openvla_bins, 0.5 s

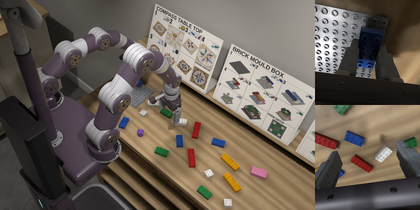R 55 40 1646, -2 66 75, -59 -61 52, 94. L -118 -139 2001, -2 66 75, 64 -57 51, 31. Base. Camera 1448, 2 -66 -75

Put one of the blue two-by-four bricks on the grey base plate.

128 128 128 128 128 128 255 126 133 130 128 128 128 56 128 128 128
